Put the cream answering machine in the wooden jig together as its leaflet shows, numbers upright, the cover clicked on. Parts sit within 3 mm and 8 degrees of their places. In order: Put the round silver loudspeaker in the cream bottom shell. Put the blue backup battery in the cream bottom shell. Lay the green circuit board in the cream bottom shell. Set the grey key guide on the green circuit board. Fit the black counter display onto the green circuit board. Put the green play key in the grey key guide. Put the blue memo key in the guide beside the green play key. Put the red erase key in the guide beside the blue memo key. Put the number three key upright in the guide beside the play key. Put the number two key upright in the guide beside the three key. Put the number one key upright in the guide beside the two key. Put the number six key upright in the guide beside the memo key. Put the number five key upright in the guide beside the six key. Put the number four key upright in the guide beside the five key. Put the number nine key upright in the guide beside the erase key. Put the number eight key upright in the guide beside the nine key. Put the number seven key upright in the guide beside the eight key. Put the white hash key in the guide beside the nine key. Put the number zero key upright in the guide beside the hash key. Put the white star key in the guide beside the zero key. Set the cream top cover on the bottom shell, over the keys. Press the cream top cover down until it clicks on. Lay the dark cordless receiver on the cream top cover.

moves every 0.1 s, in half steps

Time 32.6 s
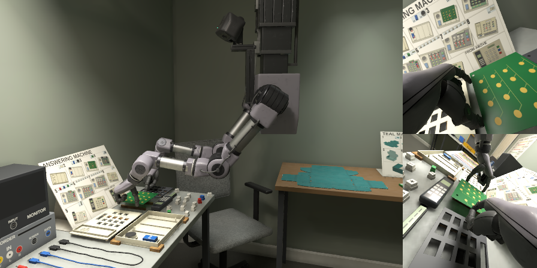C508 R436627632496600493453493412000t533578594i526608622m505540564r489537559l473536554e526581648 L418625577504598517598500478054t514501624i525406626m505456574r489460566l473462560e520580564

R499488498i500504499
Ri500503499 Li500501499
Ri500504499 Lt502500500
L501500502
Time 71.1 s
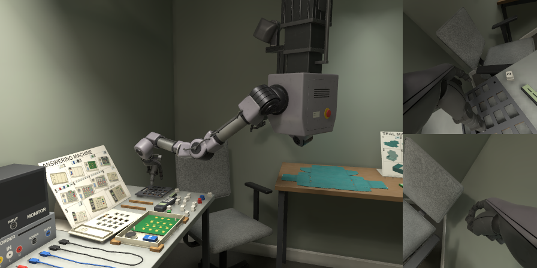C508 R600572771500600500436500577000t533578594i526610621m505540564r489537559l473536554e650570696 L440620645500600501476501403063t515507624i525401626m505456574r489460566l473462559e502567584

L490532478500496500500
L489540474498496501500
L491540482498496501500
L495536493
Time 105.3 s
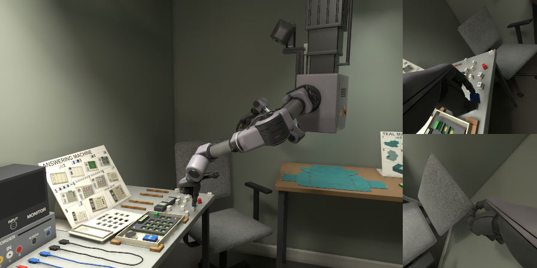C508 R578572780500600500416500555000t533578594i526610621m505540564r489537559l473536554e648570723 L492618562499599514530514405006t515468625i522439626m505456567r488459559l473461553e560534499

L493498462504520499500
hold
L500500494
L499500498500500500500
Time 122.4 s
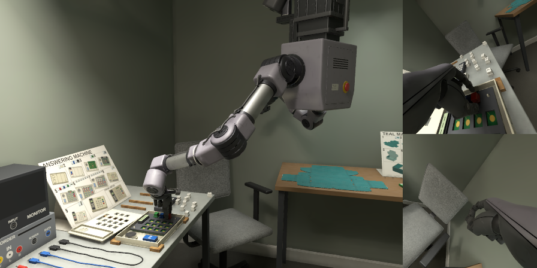C508 R602545744500600500434500575000t533578594i526610621m505540564r489537559l473536554e653543671 L466627550504599516497516401015t515475625i522433626m505457569r489459562l473462556e524542491

Lt500499500i500500499m500500505r500501504l500501503
Lm500500504l500501503
Lr500500502
L500492500r500500501l500500501
L500484500
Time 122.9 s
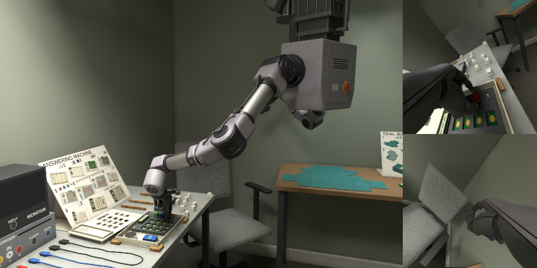C508 R602545744500600500434500575000t533578594i526610621m505540564r489537559l473536554e653543671 L466626550504599516497516401014t515474625i522434625m505457574r489460566l473463559e524541490

L499480498
L499482498
L499488498
hold
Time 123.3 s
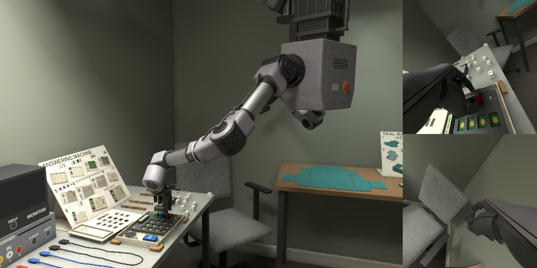C508 R602545744500600500434500575000t533578594i526610621m505540564r489537559l473536554e653543671 L466622549504599516497516401014t515474625i522434625m505457574r489460566l473463559e523538487

hold
hold
hold
L509488525496496501500t500501500i500499500
L521480552492490501500
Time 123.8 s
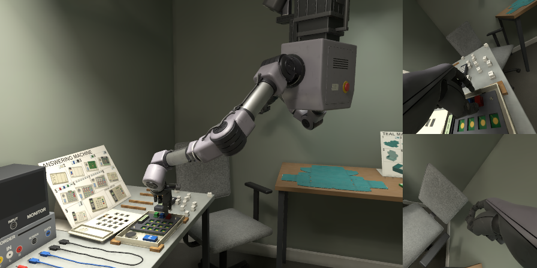C508 R602545744500600500434500575000t533578594i526610621m505540564r489537559l473536554e653543671 L467621551504599515498515401014t515474625i522434625m505457574r489460566l473463559e524538487

L533484580490484501500
L539494599488480502500
L541500609486480503500
L537502606486480503500
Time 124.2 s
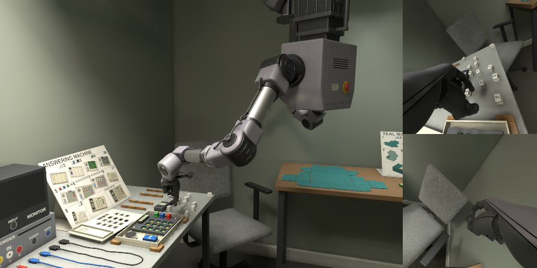C508 R602545744500600500434500575000t533578594i526610621m505540564r489537559l473536554e653543671 L474620570502600506511506401015t515475625i522433625m505457574r489460566l473463559e534550494

L529516581488484502500
L521530552492490503500
L511524524496496501500
L503510508498498501500
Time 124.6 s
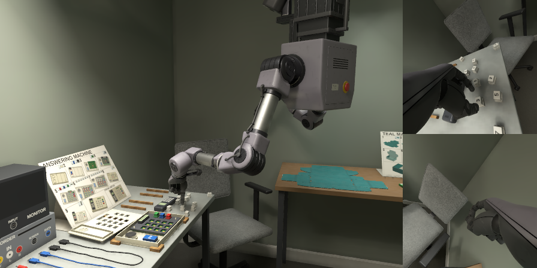C508 R602544744500600500434500575000t533578594i526610621m505540564r489537559l473536554e653543671 L479624582501600500519500402015t515475625i522433625m505457574r489460566l473463559e542561508

hold
hold
hold
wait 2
L501514497
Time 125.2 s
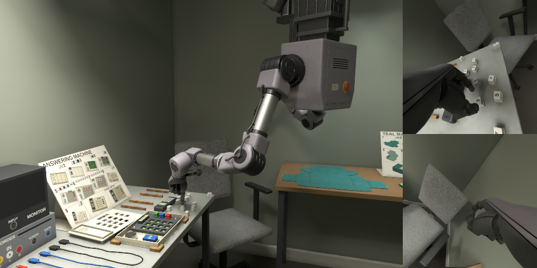C508 R602545744500600500434500575000t533578594i526610621m505540564r489537559l473536554e653543671 L479624583500600500519500402015t515475625i522433625m505457574r489460566l473463559e543561508

L501528496500502500500
L501532497
L500526500
L502516499
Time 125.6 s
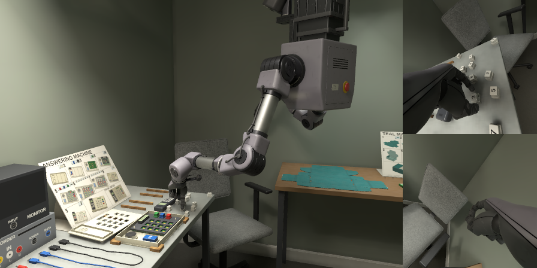C508 R602545744500600500434500575000t533578594i526610621m505540564r489537559l473536554e653543671 L479630582500600500518500402015t515475625i522433625m505457574r489460566l473463559e543562511

hold
L500500500
Lt500497500i500501500
Lt500494500i499505500
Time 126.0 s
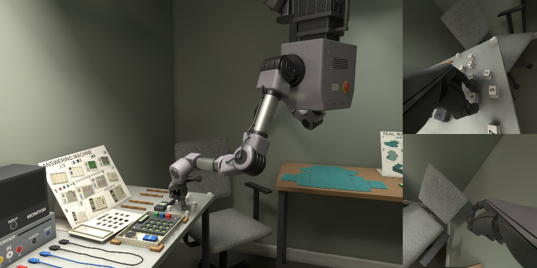C508 R602545744500600500434500575000t533578594i526610621m505540564r489537559l473536554e653543671 L479631582500600500518500402014t515474625i522433625m505457574r489460566l473463559e543562511

Lt500494500
Lt500494500i499505500
Lt500495500i499505500
Lt500499500i500503500
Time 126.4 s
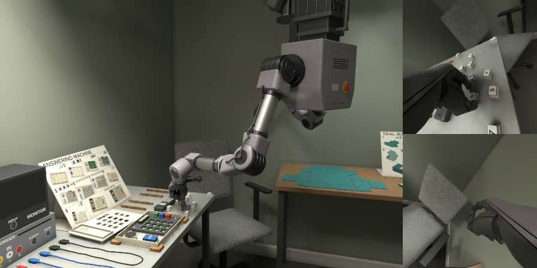C508 R602545744500600500434500575000t533578594i526610621m505540564r489537559l473536554e653543671 L479631582500600500518500402006t515468625i522438626m505457574r489460566l473463559e543562511

Lt501496498i500504498m500500499
Lt501494498i500505498m500500497r500500497l500500498
L500496500t501491498i499506498
L500478500m500500497r500500497l500500497
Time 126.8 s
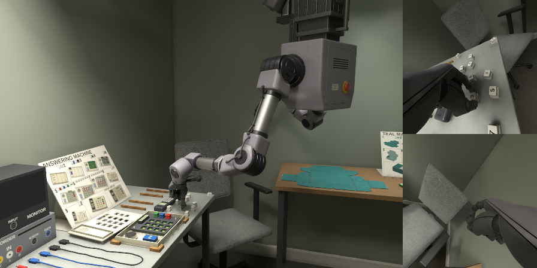C508 R602545744500600500434500575000t533578594i526610621m505540564r489537559l473536554e653543671 L479630582500600500518500402005t515467624i522438626m505456572r489460563l473462558e543562511

L497456499t501493498i499507498m500500497r500500497
L492442488502502499500m500500497l500500498
L481442475503504501500
L461460450506508500500t501494499m500500497r500499498l500499498
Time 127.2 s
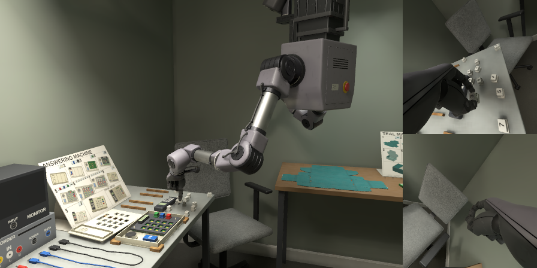C508 R602545744500600500434500575000t533578594i526610621m505540564r489537559l473536554e653543671 L476618579499600501516501401005t514467624i522438626m505456568r489460561l473462555e540558503

L445484428508512497500
L433496413509514497500
L433500411512514498500
L433500413512514498500
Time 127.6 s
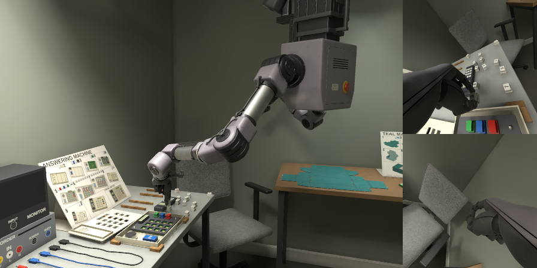C508 R602545744500600500434500575000t533578594i526610621m505540564r489537559l473536554e653543671 L463618561502600508506508401005t514467625i522438626m505456566r488459559l473462554e526545492

L433500413509514497500
L435504419509512497500
L444516426508512497500
L468532456506508498500
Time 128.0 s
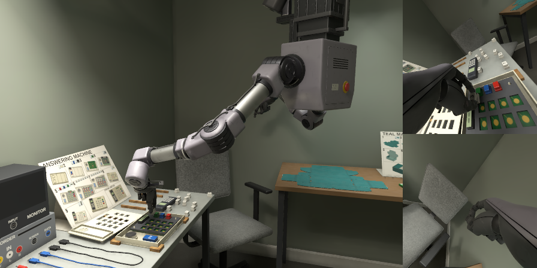C508 R602545744500600500434500575000t533578594i526610621m505540564r489537559l473536554e653543671 L450620545504599515498515401005t514467625i522438626m505456566r488459559l473462554e515539498

L491540486
L502530499
hold
hold
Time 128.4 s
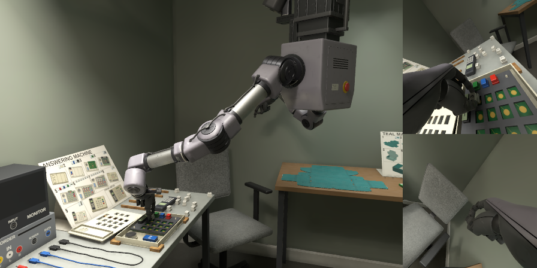C508 R602545744500600500434500575000t533578594i526610621m505540564r489537559l473536554e653543671 L450624544505599515497515401005t514467625i522438626m505456566r488459559l473462554e512540505

Lt502493498l500499499
hold
hold
hold
hold
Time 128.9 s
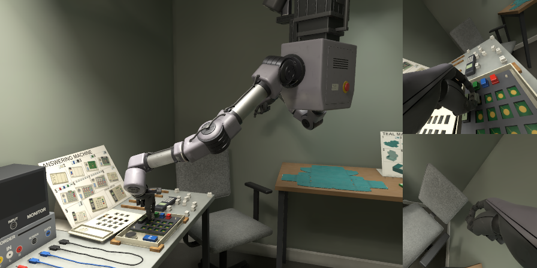C508 R602545744500600500434500575000t533578594i526610621m505540564r489537559l473536554e653543671 L450624544505599515497515401005t514467625i522438626m505456566r488459559l472461553e513540505

hold
L500504500501498497500
L502506499501496496500
L502508499
L499508498
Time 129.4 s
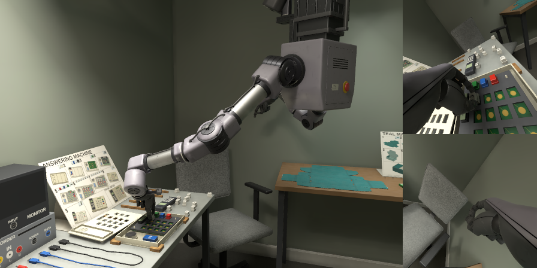C508 R602545744500600500434500575000t533578594i526610621m505540564r489537559l473536554e653543671 L450626544507599515499515401005t514467625i522438626m505456566r488459559l472461553e512541507

L499506498
L497502497
L499504496
L500504500t502495499i500505499
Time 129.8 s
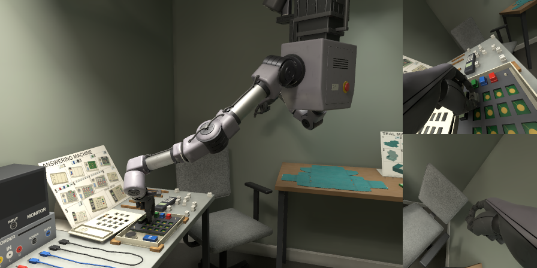C508 R602545744500600500434500575000t533578594i526610621m505540564r489537559l473536554e653543671 L450627544507599515499515401002t515466624i522440625m505456566r488459559l472461553e511541509

Lt501500500i500501500
Lt499502500i500498500
Lt499502500i500498500
Lt499502500i500498500
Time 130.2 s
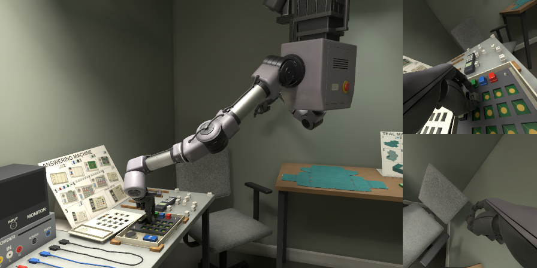C508 R602545744500600500434500575000t533578594i526610621m505540564r489537559l473536554e653543671 L450627544507599515499515401005t514468624i522438625m505456566r488459559l472461553e511541509

Lt500502500i500498500
Lt500504500i500496500
Lt500504500i500496500
Lt500504500m500500502r500500502l500501502
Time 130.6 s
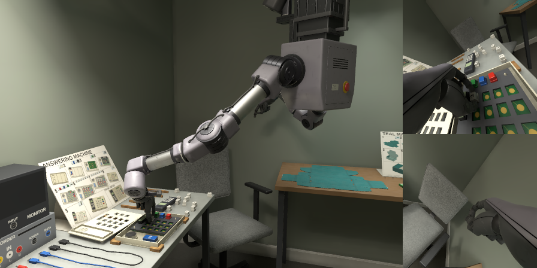C508 R602545744500600500434500575000t533578594i526610621m505540564r489537559l473536554e653543671 L450627544507599515499515401011t514471624i522434626m505456566r488459559l472461553e511541509

Lt501502500i500499500m500500505r500501504l500501504
Lm500500506r500501505l500501504
L499492498i500501500m500500505r500501504l500501504
L499484498m500500503r500500503
